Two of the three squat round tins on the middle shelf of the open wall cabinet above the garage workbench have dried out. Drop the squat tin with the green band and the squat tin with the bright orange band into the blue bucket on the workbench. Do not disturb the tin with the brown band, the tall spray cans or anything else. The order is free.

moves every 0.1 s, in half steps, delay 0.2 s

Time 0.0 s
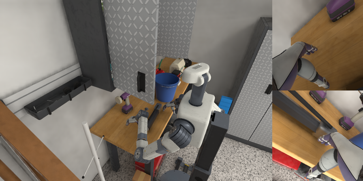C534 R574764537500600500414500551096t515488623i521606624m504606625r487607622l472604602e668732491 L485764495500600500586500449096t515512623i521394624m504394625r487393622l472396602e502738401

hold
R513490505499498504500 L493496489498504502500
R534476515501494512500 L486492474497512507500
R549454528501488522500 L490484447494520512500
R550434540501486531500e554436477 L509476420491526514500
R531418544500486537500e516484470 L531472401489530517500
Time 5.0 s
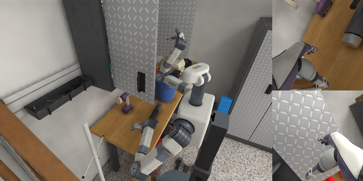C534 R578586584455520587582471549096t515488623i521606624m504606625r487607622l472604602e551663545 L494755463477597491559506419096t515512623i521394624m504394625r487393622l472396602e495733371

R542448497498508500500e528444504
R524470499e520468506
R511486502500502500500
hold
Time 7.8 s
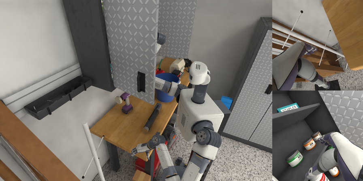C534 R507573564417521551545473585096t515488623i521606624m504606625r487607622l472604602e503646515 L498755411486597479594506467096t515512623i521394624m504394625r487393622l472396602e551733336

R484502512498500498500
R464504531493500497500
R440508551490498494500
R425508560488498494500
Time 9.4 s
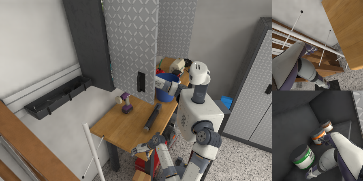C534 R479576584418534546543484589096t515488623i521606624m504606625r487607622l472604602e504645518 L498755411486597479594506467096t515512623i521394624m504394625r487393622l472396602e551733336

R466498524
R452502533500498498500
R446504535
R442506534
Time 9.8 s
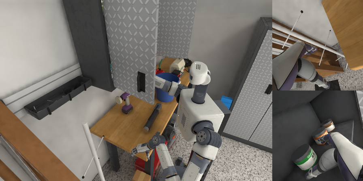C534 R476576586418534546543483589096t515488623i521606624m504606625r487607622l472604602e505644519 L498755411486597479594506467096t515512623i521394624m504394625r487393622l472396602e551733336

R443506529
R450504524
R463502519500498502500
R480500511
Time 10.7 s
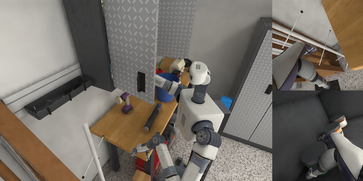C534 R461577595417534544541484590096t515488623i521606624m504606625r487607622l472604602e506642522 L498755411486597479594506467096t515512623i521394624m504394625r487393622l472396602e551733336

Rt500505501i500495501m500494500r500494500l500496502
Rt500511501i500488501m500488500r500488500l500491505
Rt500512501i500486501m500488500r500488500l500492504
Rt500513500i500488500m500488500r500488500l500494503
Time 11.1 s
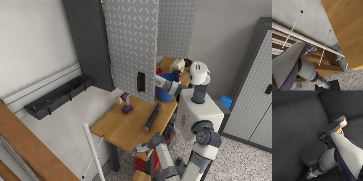C534 R461577594417534544541484590096t515489623i521604625m504605625r488605622l472604603e506642522 L498755411486597479594506467096t515512623i521394624m504394625r487393622l472396602e551733336

Rt500499500i500489500m500488500r500488500l501492503
Ri500501500m500488500r500489500l501492503
Rt500515501i500495501m500501500r500498500l500495502
Rt501532500i500492501m500502500
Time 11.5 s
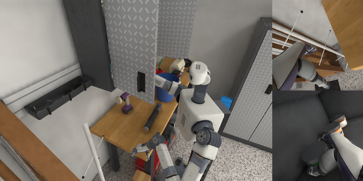C534 R461577594417534544541484590078t515498624i521592625m504590625r488589622l472594607e506642522 L498755411486597479594506467096t515512623i521394624m504394625r487393622l472396602e551733336

Rt501542497i499483500m500500499
Rt501536497m500494499r500494500
Rt501533497i500479499m500492499
R500494500
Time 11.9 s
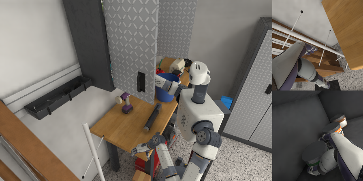C534 R461577594417534544541484590076t515501625i521593625m504591625r487589622l472589609e506642522 L498755411486597479594506467096t515512623i521394624m504394625r487393622l472396602e551733336

R500488500i500480500
R500482498t501534497i500481500
R502478498
hold
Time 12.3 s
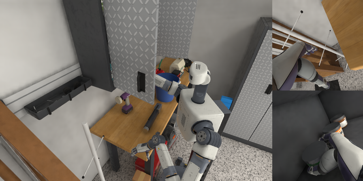C534 R461576595417534544541484590075t515501624i521591625m504590625r487587622l472589609e507641522 L498755411486597479594506467096t515512623i521394624m504394625r487393622l472396602e551733336

R504490499
hold
hold
hold
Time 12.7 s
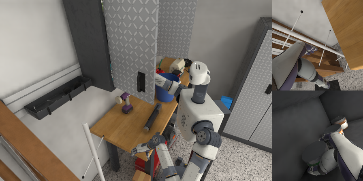C534 R461574594417534544541484590075t515501624i521592625m504590625r487587622l472589609e508638522 L498755411486597479594506467096t515512623i521394624m504394625r487393622l472396602e551733336

R523496493502502500500
R550492485502502502500
R579484478502504502500
R596478472501504504500
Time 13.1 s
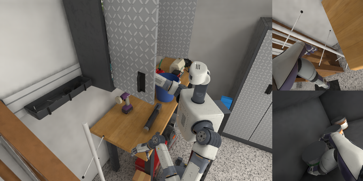C534 R462574594417534545541483590075t515501624i521592625m504590625r487587622l472589609e508638522 L498755411486597479594506467096t515512623i521394624m504394625r487393622l472396602e551733336

R612476471e502496502
R622478468503502503500
R625488472503504503500
R623498474503504503500
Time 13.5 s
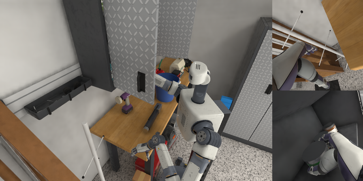C534 R478570590418532547544483588075t515501624i521592625m504590625r487587622l472589609e507639521 L498755411486597479594506467096t515512623i521394624m504394625r487393622l472396602e551733336

R622514478501504504500
R622530485503504505500
R615554499501506506500
R603574510501508506500
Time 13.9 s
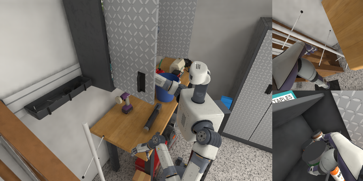C534 R501570585418529549546483587075t515501624i521592625m504590625r487587622l472589609e508639522 L498755411486597479594506467096t515512623i521394624m504394625r487393622l472396602e551732336

R584592520497506505500
R571602525495506503500e488548511
R561610527492506502500e489550505
R557614524492506500500e484546491
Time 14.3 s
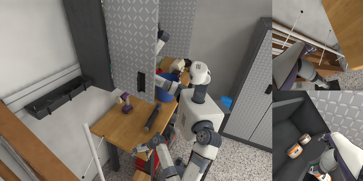C534 R521582586419525553550484585075t514501624i521592625m504590625r487587622l472589609e507645526 L498755411486597479594506467096t515512623i521394624m504394625r487393622l472396602e551732336

R551616525489506498500e485542489
R543614529487508499500e488542494
R540616532483508498500
R538614530483510496500
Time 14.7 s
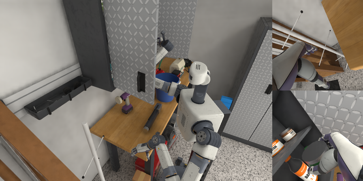C534 R532603591420526554553489584075t514501624i521592625m504590625r487587622l472589609e504654525 L498755411486597479594506467096t515512623i521394624m504394625r487393622l472396602e551733336

R540614534478510495500
R542612533478510493500
R542610533476510493500
R542610532474510492500
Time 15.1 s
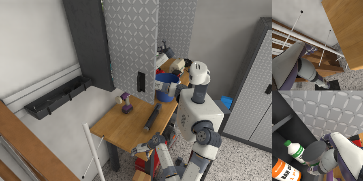C534 R540626597424533556558497581075t514501624i521592625m504590625r487587622l472589609e503663527 L498755411486597479594506467096t515512623i521394624m504394625r487393622l472396602e551733336

R542612533472510492500e512542524 Le500500498
R543614535472510492500
R542614533472510492500
R539612528472508492500
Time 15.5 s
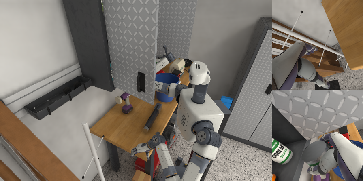C534 R548647603429546553563507577075t514501624i521592625m504590625r487587622l472589609e505670531 L498755411486597479594506467096t515512623i521394624m504394625r487393622l472396602e551733336

R538612524472508492500
R536614523472506492500
R536618523472504492500
R534618523472504492500t503533497e517534521
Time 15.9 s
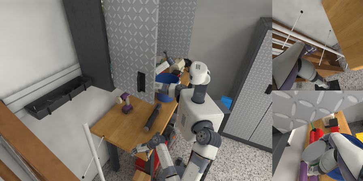C534 R555669609434558548568518572075t514501624i521592625m504590625r487587622l472589609e507677534 L498755411486597479594506467096t515512623i521394624m504394625r487393622l472396602e551732336

R536618523474504494500
R536618523474504494500
R535618521474502494500
R533618521474502494500
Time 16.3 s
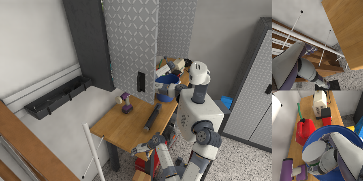C534 R562692613438569538570527566075t515501624i521592625m504590625r487587622l472589609e510682538 L498755411486597479594506467096t515512623i521394624m504394625r487393622l472396602e551732336

R530622522474502494500
R528622524476502495500
R526608523478500495500
R522588517483500496500
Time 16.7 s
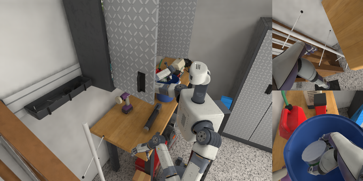C534 R569715617441576526572535560075t515501624i521592625m504590625r487587622l472589609e514687543 L498755411486597479594506467096t515512623i521394624m504394625r487393622l472396602e551732336

R517566513487500497500
R512548508491502498500
R507524503
R502508500498500498500t500533497r501494499
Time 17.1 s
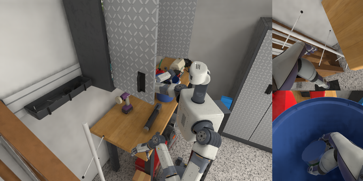C534 R572733620442580517573541556075t516501624i521592625m504590625r487587622l472589609e518690547 L498755411486597479594506467096t515512623i521394624m504394625r487393622l472396602e551732336

R500498500
Re502508498
hold
hold
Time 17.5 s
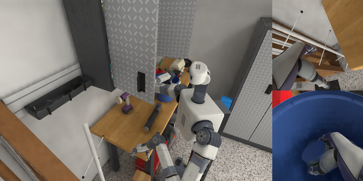C534 R573737621443581515573542554075t515501624i521592625m504590625r487588621l472589609e519691548 L498755411486597479594506467096t515512623i521394624m504394625r487393622l472396602e551732336

hold
Rt500517500i500490500m500497500r500497500
Rt501500500i500499500m500499500r500499500
R502496500t500498500i500502500m500502500r500502500l500502499
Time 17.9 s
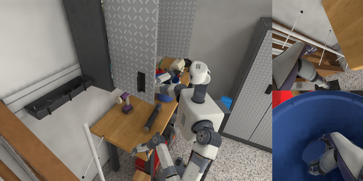C534 R573737621443581515573542554075t515501624i521592625m504590625r487588621l472589609e520692548 L498755411486597479594506467096t515512623i521394624m504394625r487393622l472396602e551732336

R502490498t500496500i500504500m500504500r500504500l500504499
R501468494504502501500t500491500i500510500m500512500r500512500l500508497
R495444489511502502500t500489499i500513499m500516500r500515500l500514494
R486414485517502504500i500509499m500512500r500511500l500510495
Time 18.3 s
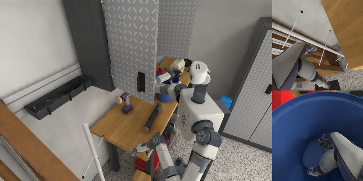C534 R574736621443581515573542554082t515497624i521595625m504593625r487591621l472590609e520691548 L498755411486597479594506467096t515512623i521394624m504394625r487393622l472396602e551732336

R477392481524502505500t500497499m500505500r500506500l500508496
R472382476526502504500r500504500
R469384470526500506500
R462390470526498506500
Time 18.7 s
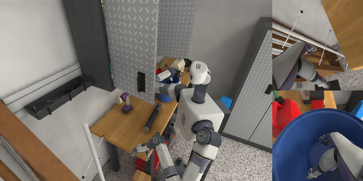C534 R571720618442577526573536557096t515488623i521606624m504607625r487605622l472603603e516688545 L498755411486597479594506467096t515512623i521394624m504394625r487393622l472396602e551732336

R455392471526498506500e470486460
R453392472528498506500e470488458
R454390469526498506500e473486461
R456386469526498506500
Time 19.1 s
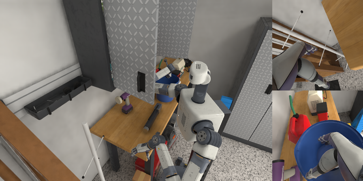C534 R563698613439570538572528563096t515488623i521606624m504607625r487607621l472604602e510684538 L498755411486597479594506467096t515512623i521394624m504394625r487393622l472396602e551732336

R456384469526498504500
R457390471528498506500
R455394471528498506500
R455394475526498506500
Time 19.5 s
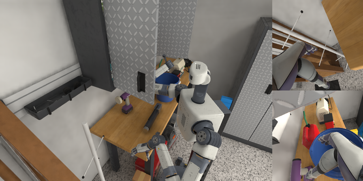C534 R556679608437562548571520567096t515488623i521606624m504607625r487607621l472604602e506681531 L498755411486597479594506467096t515512623i521394624m504394625r487393622l472396602e551732336

R454388478526498504500e491480477
R456384479526496504500
R458384479523496503500
R460384478522496505500
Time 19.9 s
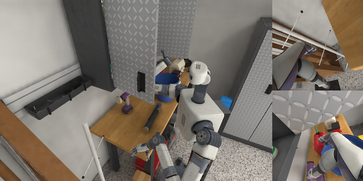C534 R547656603435549558570509571096t515488623i521606624m504607625r487607621l472604602e502677525 L498755411486597479594506467096t515512623i521394624m504394625r487393622l472396602e551732336

R461382480521498503500
R463380482521498503500
R468382485519496502500e502450500
R470382486515494503500e505442503
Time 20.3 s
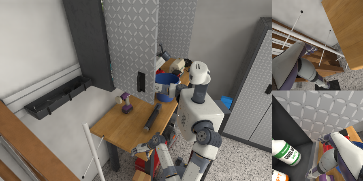C534 R539633600433540563568500573096t515488623i521606624m504607625r487607621l472604602e501671522 L498755411486597479594506467096t515512623i521394624m504394625r487393622l472396602e551732336

R473382488513494503500
R469380489509496504500
R463380490509496502500
R454382496506496501500
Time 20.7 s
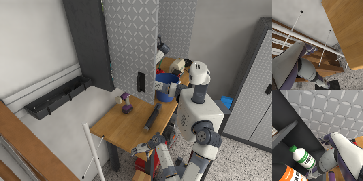C534 R533611597430533564566494575096t515488623i521606624m504607625r487607621l472604602e502660522 L498755411486597479594506467096t515512623i521394624m504394625r487393622l472396602e551732336

R449386501506496499500
R437394510503498497500
R426404517503502497500
R411428524503506495500
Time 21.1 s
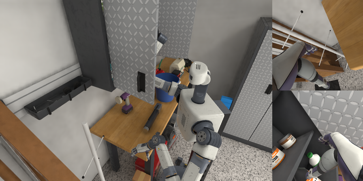C534 R524589597429531563564492576096t515488623i521606624m504607625r487607621l472604602e504647520 L498755411486597479594506467096t515512623i521394624m504394625r487393622l472396602e551732336

R397450527503508493500
R396474530503508493500
R406488529505510493500
R430498526505508495500
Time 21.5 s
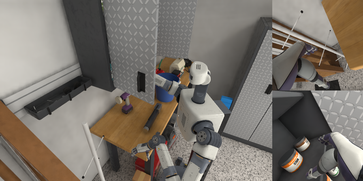C534 R508576601433533566567488573096t515488623i521606624m504607625r487607621l472604602e507639521 L498755411486597479594506467096t515512623i521394624m504394625r487393622l472396602e551732336

R451504517503506495500
R473506508502502498500
hold
hold
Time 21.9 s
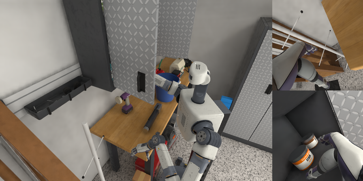C534 R495575606438534570570484570096t515488623i521606624m504607625r487607621l472604602e507640522 L498755411486597479594506467096t515512623i521394624m504394625r487393622l472396602e551732336

hold
hold
R485502516
R468506532
R452508544500502500500
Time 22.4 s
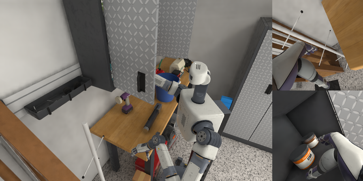C534 R495576606438534570570484570096t515488623i521606624m504607625r487607621l472604602e507641522 L498755411486597479594506467096t515512623i521394624m504394625r487393622l472396602e551732336

R445508547
R446506549
R454504551
R472502547502498500500l500501500
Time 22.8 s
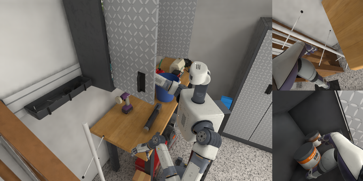C534 R489576611438534571570484569096t515488623i521606624m504607625r487607621l472604602e509640526 L498755411486597479594506467096t515512623i521394624m504394625r487393622l472396602e551732336

R485502540502496500500
R496502526
R498502511500498502500
hold
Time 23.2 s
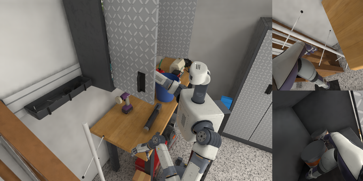C534 R481577621438534571570483570096t515488623i521606624m504607625r487607622l472603603e513636530 L498755411486597479594506467096t515512623i521394624m504394625r487393622l472396602e551732336

hold
hold
Rt500517501i500488501m500488500r500488500l500490505
hold
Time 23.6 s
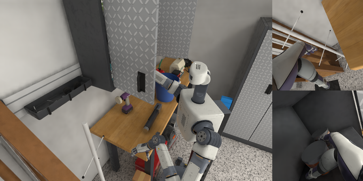C534 R480578623437533570569483570096t515488623i521606624m504606625r487607622l472603603e513636531 L498755411486597479594506467096t515512623i521394624m504394625r487393622l472396602e551732336

Rt500515501i500486501m500488500r500488500l500490505
Rt500497500i500497500m500488500r500488500l500489502
Ri500502500m500488500r500488500l500491501
Rt500505500i500499500m500501500r500496500l500498501
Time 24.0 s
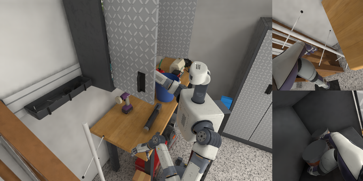C534 R480578623437533570569484570080t515501624i521596625m504596625r487596622l472594607e513636531 L498755411486597479594506467096t515512623i521394624m504394625r487393622l472396602e551732336

Rt500522500i500493501m500504500l500504500
Rt501535498i500485501m500501500r500503500
Rt502537496i500482500m501493499r501495500
Rt502534496i499481500m501491499
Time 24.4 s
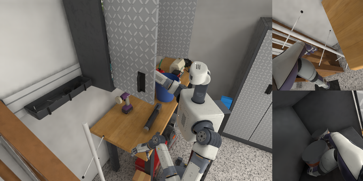C534 R480578623437533570569484570077t515501624i521594625m504591626r487589622l472589609e513636531 L498755411486597479594506467096t515512623i521394624m504394625r487393622l472396602e551732336

Rt502534496i499481500m500491499
hold
R500496500i500483501r500493500
R500492500
